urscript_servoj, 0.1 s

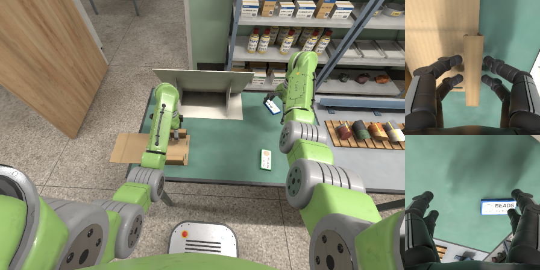R joints 11 52 2 48 135 127 97, 668 -311 946, 0 0 -100, 89 45 0, 125, tips 18 -71 147, 18 70 147, -18 71 147, -18 -71 147. L joints -4 12 23 77 58 -146 -117, 538 167 887, -1 1 -100, 100 2 -1, 33, tips 18 25 146, 18 -24 146, -18 -24 146, -18 24 146. Torso joints 759. Base. Head 4 58. Camera 104 4 1591, 52 4 -85, 7 -100 0
servoj([0.1920, 0.9038, 0.0366, 0.8423, 2.3506, 2.2248, 1.6881]) # right
rq_move(2) # right
set_thumb([0.018, -0.071, 0.147]) # right
set_index([0.018, 0.070, 0.147]) # right
set_middle([-0.018, 0.071, 0.147]) # right
set_ring([-0.018, -0.071, 0.147]) # right
servoj([-0.0723, 0.2096, 0.3971, 1.3370, 1.0092, -2.5467, -2.0335]) # left
rq_move(189) # left
set_thumb([0.018, 0.025, 0.146]) # left
set_index([0.018, -0.024, 0.146]) # left
set_middle([-0.018, -0.024, 0.146]) # left
set_ring([-0.018, 0.024, 0.146]) # left
set_torso([0.759])
set_base([0.000, 0.000, 0.0000])
set_head([0.0710, 1.0136])

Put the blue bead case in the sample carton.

rq_move(3) # right
set_thumb([0.018, -0.070, 0.147]) # right
set_index([0.018, 0.069, 0.147]) # right
servoj([-0.0712, 0.2033, 0.4215, 1.3326, 1.0337, -2.5774, -2.0103]) # left
rq_move(168) # left
set_thumb([0.018, 0.032, 0.146]) # left
set_index([0.018, -0.032, 0.146]) # left
set_middle([-0.018, -0.032, 0.146]) # left
set_ring([-0.018, 0.032, 0.146]) # left
set_base([0.000, 0.000, -0.0002])
